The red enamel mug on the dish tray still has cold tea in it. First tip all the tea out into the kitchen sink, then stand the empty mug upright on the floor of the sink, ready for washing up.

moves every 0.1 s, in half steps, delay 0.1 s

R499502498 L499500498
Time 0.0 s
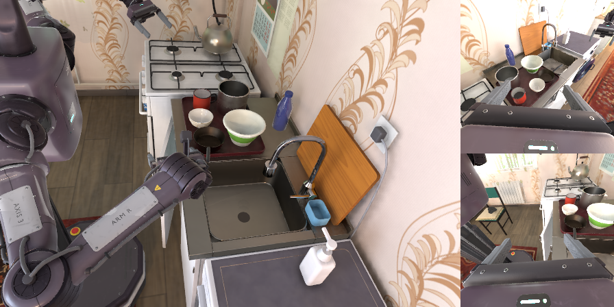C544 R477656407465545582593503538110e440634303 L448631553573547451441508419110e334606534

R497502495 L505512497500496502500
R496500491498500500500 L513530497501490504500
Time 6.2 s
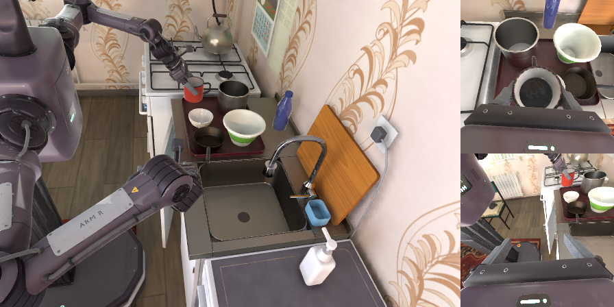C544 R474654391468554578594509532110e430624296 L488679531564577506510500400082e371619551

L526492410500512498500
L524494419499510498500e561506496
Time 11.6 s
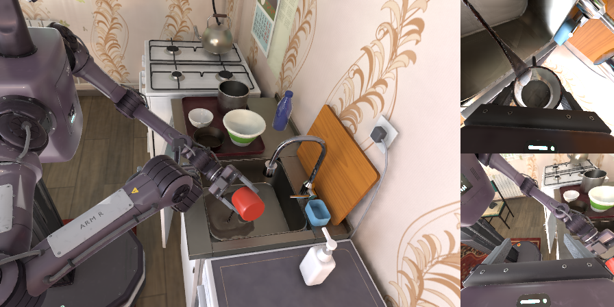C544 R474654391468554578594510532110e430624296 L542700402579525444553426542082e427676488

L501494504469484507500
L501494504472486505500
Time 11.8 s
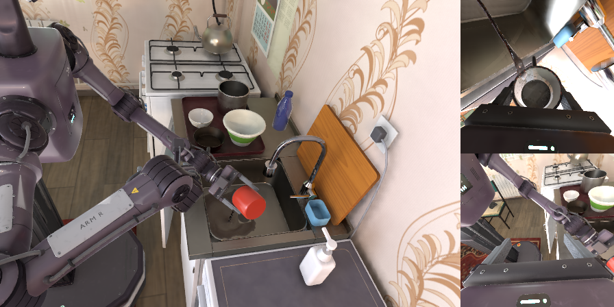C544 R474654391468554578594510532110e430624296 L542700402582520446552434554082e425678486

L500496506478490505500
L499498504487494503500
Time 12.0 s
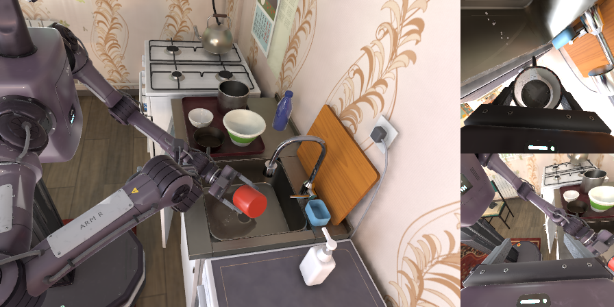C544 R474654391468554578594510532110e430624296 L542699402584517448550441563082e422680483

R497500503
hold
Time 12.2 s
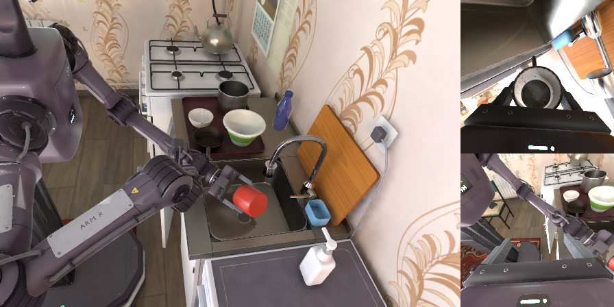C544 R474654391468554578594510532110e430624296 L543699403585516449550444566082e422681482

hold
hold
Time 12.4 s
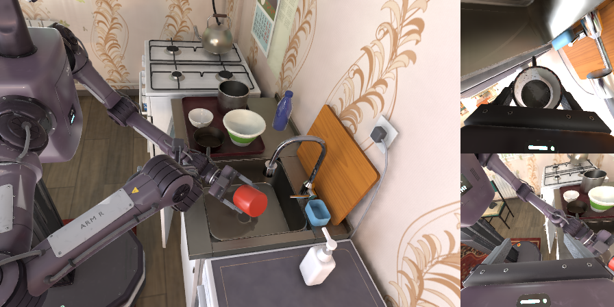C544 R474654391468554578594510532110e431625297 L543699403585516449550444566082e421681482

hold
hold
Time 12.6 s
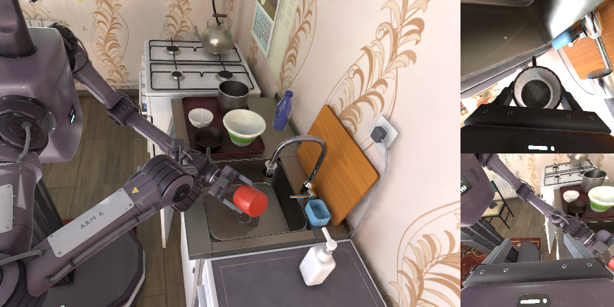C544 R474654391468554578594510532110e431625297 L543699403585516449550444566082e421681482

L495498503
hold
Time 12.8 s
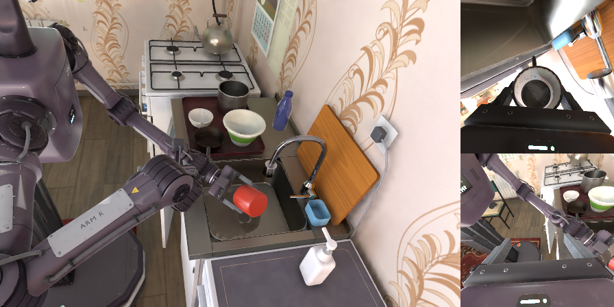C544 R474654391468554578594510532110e431625297 L542699403585516449550443566082e421681482

hold
L498500501498500500500
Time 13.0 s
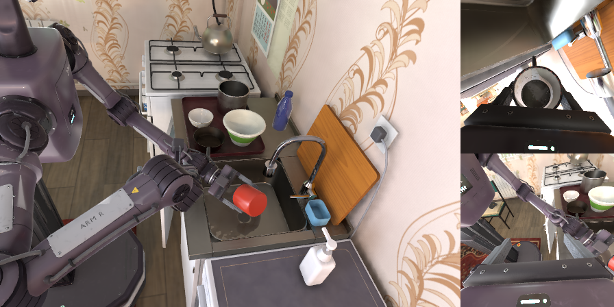C544 R474654391468554578594510532110e431625296 L542699403585516449550443566082e421681482

hold
L498500501505502497500
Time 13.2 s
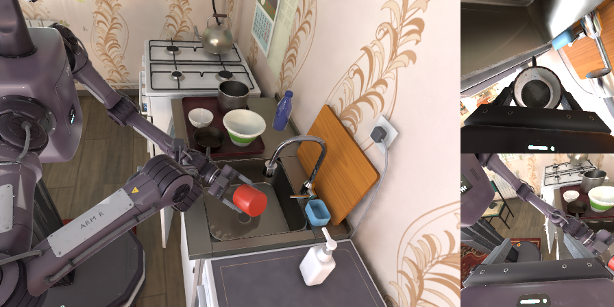C544 R474654391468554578594510532110e431625296 L542699403585515449550444566082e421681482

L498498500514506495500
L497492497522512493500
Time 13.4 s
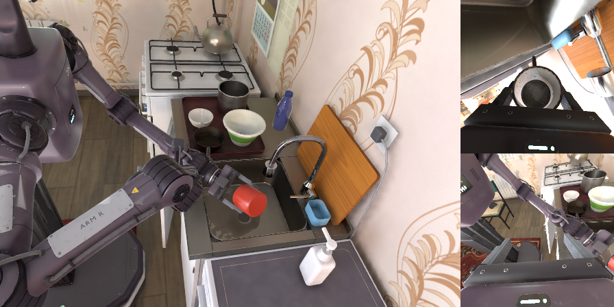C544 R474654391468554578594510532110e431625296 L542699403584516449550441563082e421681483

L495488495531518491500
L495490495540520489500
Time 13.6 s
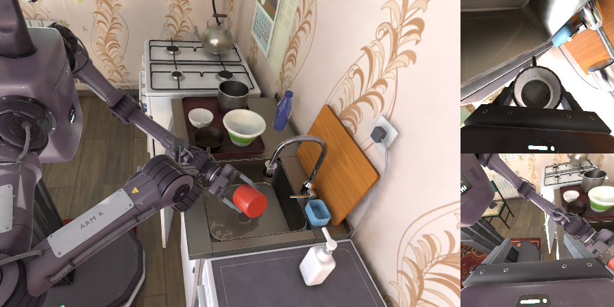C544 R474654391468554578594510532110e431625296 L542698402582519446552434554082e423680485

L497490495544522488500
L497490495544524488500
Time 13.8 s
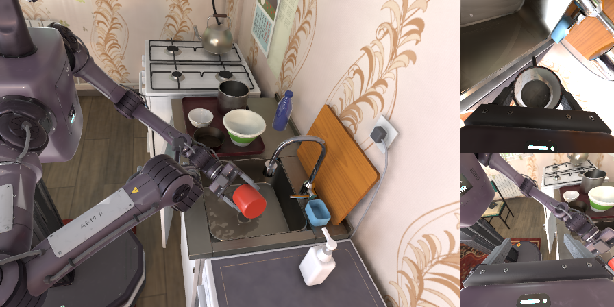C544 R474654391468554578594510532110e431625296 L542697401578525443552424538082e427677488

L495490497544524488500
L494490499546524489500
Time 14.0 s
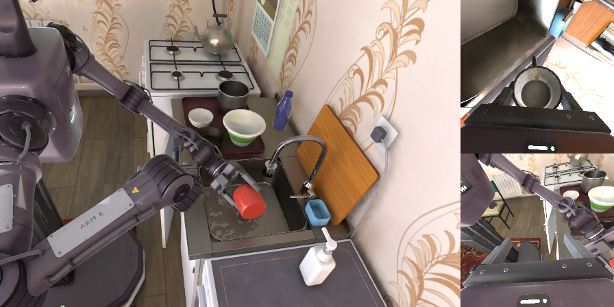C544 R474654391468554578594510532110e431624296 L542696400574532441552416519082e431672491

L496488499547524487500
L496488499545524486500
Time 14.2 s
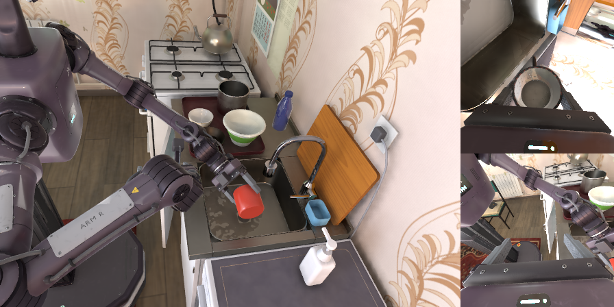C544 R474654391468554578594510532110e430624296 L542694400570540441548413498082e435668493

L496490501544522488500
L497490503544522488500
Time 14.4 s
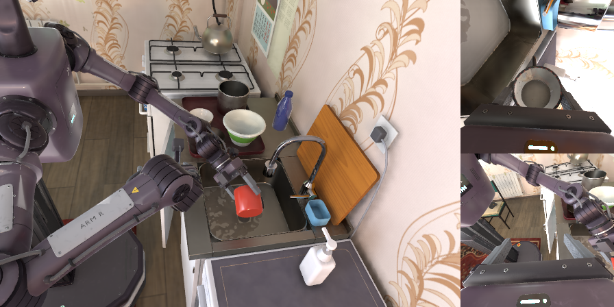C544 R474654391468554578594510532110e430624296 L541693400567547442543412479082e439662494

L497490503546524489500
L499488504547524487500
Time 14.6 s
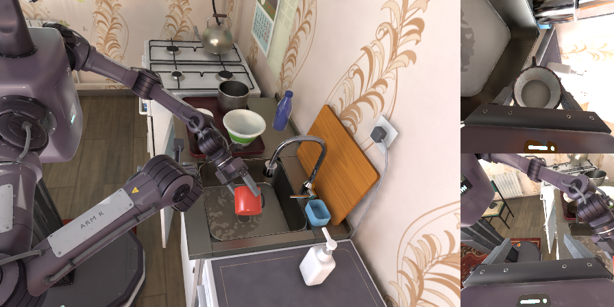C544 R474654391468554578594510532110e430624296 L541692400564554445536416460082e442657494

L499488506545524486500
L498488508544524488500
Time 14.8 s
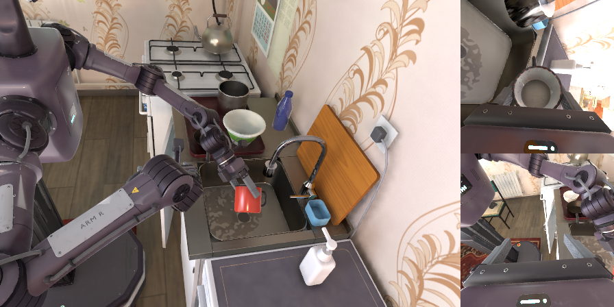C544 R474654391468554578594510532110e430624296 L541691401562561450528424442082e446651493

L498486508546524489500
L500486508546522489500
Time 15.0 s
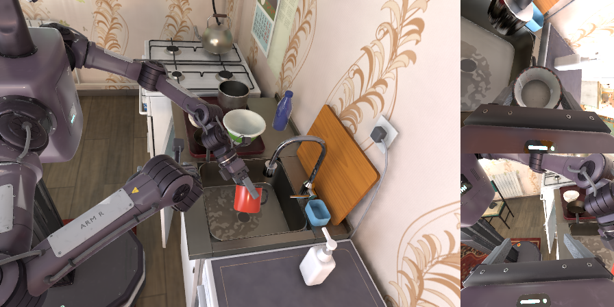C544 R474654391468554578594510532110e430624296 L542690401560566455518434427082e449645491

L500486508545522486500
L500484508545524486500
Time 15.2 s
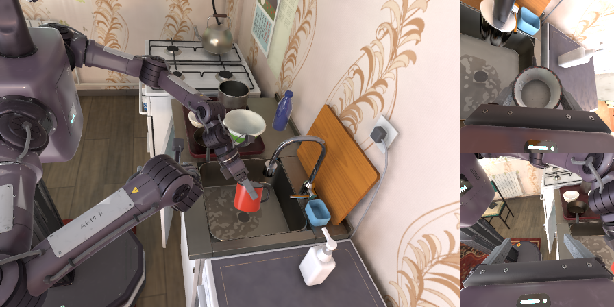C544 R474654391468554578594510532110e430624296 L542688402560571463509448415082e451640488

L501484511546524489500
L503484511544522488500
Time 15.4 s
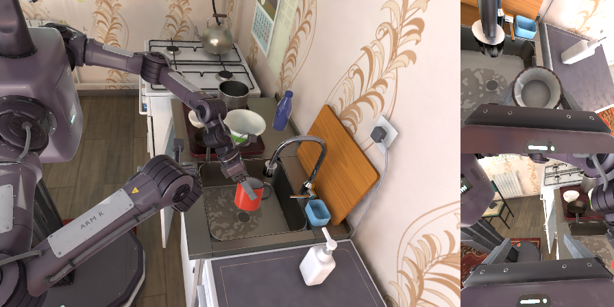C544 R474654391468554578594510532110e430624296 L542687403560574470498464407082e453634485

L501484511542520488500
L502484509535518490500
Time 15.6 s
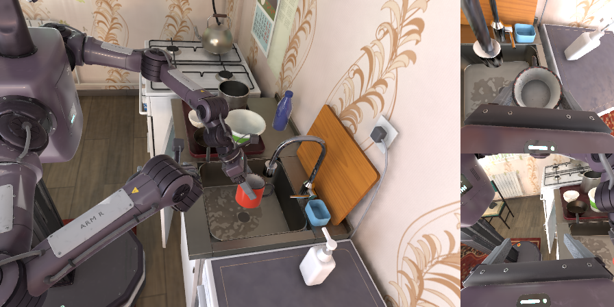C544 R474654391468554578594510532110e430624296 L543685404561576478488481403082e454629481

L500486508529514493500
L499492506518510494500
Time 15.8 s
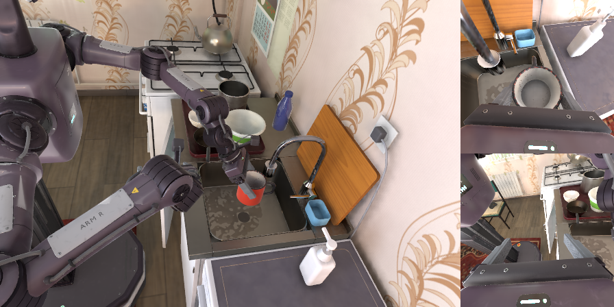C544 R474654391468554578594510532110e430624296 L544683405562577484481494402082e455625478

L497496503507504498500
hold
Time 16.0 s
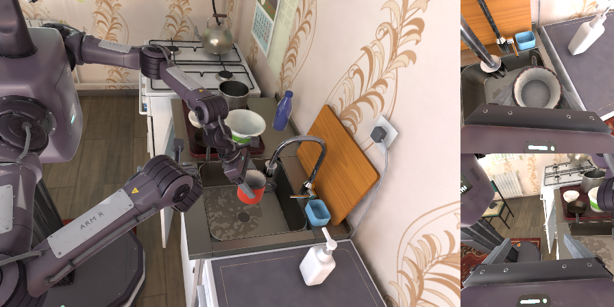C544 R474654391468554578594510532110e430624296 L544683405563577486478500402082e455623476

L498500501
hold
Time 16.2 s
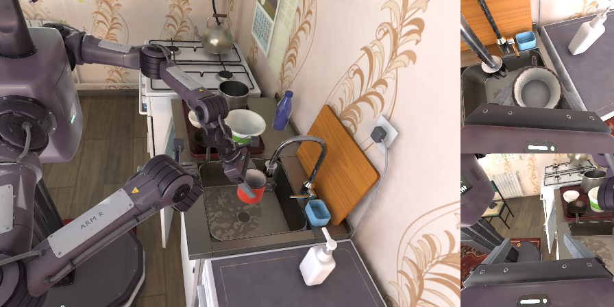C544 R474654391468554578594510532110e430624296 L544682405563577486478500402082e455623476

R496502501
R496504501 L497502503
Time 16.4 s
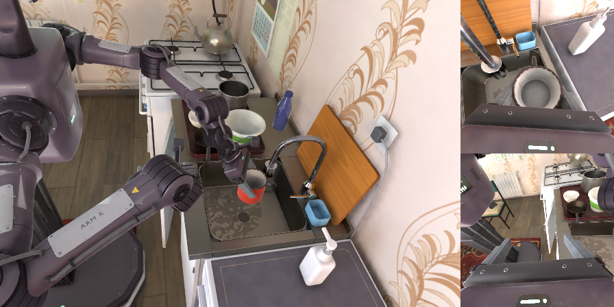C544 R474654391468554578594510532110e430624296 L544682405563577486479500402082e455623475

R496512501e506514501 L497510503e500504494
R495524503e505528503 L495522503e500516492
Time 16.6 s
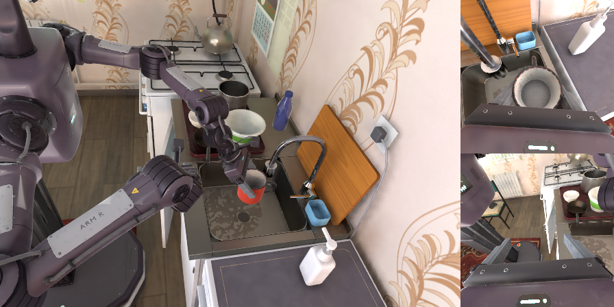C544 R474655391468554578594509532110e430624296 L544683405563577486479500402082e455623476

R497534503e505540503 L496534501e500530492
R498544501e507546504 L498542501e500540494
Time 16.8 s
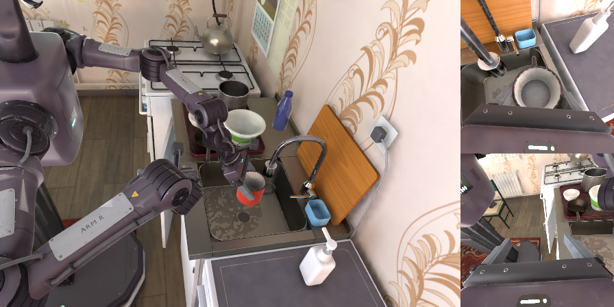C544 R474658391468554578594509532110e430627296 L544686405563577486479500402082e455625475

R498552501e505548503 L498550501e500546494
R496556501e503548503 L498554501e500546494
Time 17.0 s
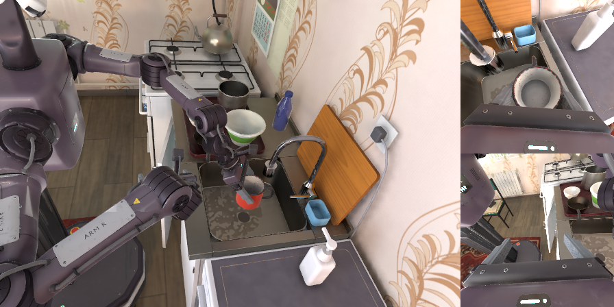C544 R474663391468554578594510532110e430632296 L544692405563577486479500402082e455630475

R496548501e504546501 L498548501e500542494
R496544501e505546503 L498542501e500540494
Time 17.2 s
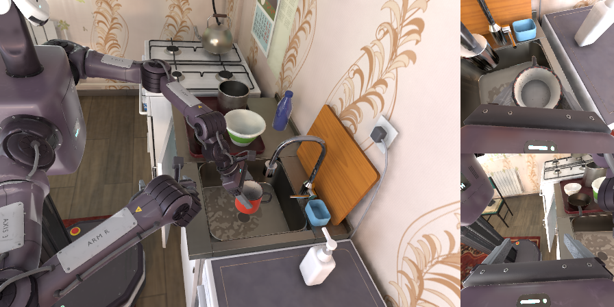C544 R474669391468554578594510532110e430637296 L544698405563577486479500402082e455636475

R496536501e505542503 L496534501e500536494
R497538503e506540501 L496536501e500534494
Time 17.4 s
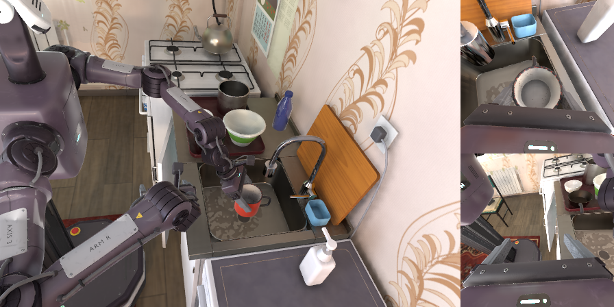C544 R474674391468554578594510532110e430642296 L544702405563577486479500402082e455640475

R497542503e505544503 L497538503e500536494
R498544501e505548503 L497544503e500542494
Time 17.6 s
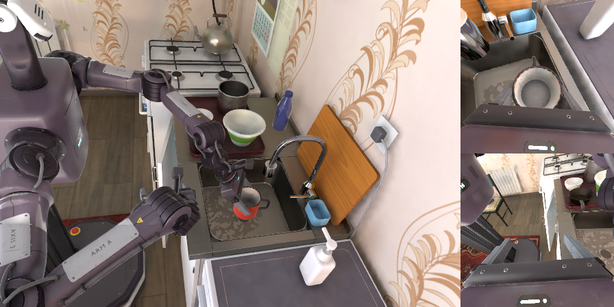C544 R474678391468554578594510532110e430646296 L544707405563577486479500402082e455644475

R496544501e505548503 L498542501e500542494
R496540501e505544503 L498540501e500538494
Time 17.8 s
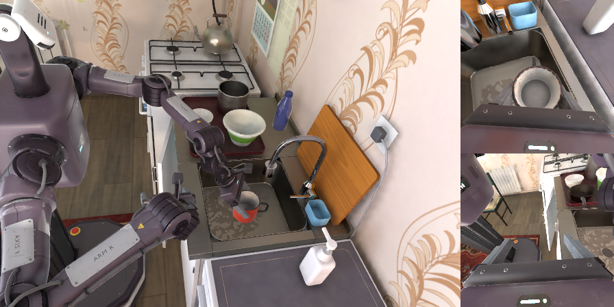C544 R474683391468554578594510532110e430651296 L544712405563577486479500402082e455649475

R496538501e506540501 L498536501e500534494
R498540501e506542501 L498540501e500538494
